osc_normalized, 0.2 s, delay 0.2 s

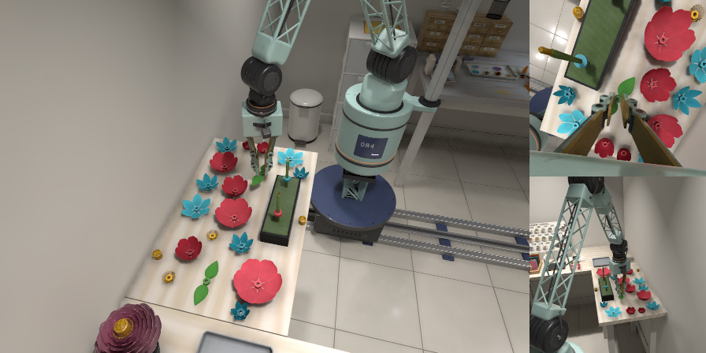R 528 -400 65, 1 -1 -100, 28 -96 1, 17. Base. Camera 1278 -208 788, -69 -17 -70, -23 97 0

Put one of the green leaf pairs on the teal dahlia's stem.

[0.009, 0.009, 0.243, 0.002, 0.001, 0.006, 0.86, 0.000, 0.000, 0.000]
